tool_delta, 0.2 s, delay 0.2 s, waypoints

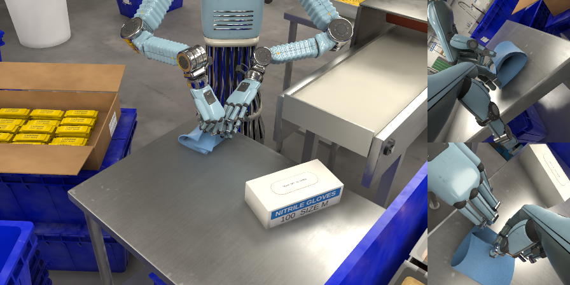R -19 820 1149, -39 86 33, 66 51 -55, 0, tips 18 76 126, 18 94 126, 7 68 79, -10 65 57, -22 62 51. L 78 857 1216, 14 98 -11, 62 0 79, 108, tips 16 -23 126, 25 -155 128, 7 -155 127, -11 -156 122, -28 -156 103. Camera 881, 0 61 79, 100 0 0

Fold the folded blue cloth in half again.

R502518503499496494500t499514494i502484495m501498497r500500500l501500500 L500499500500500500500i501500499m500500500
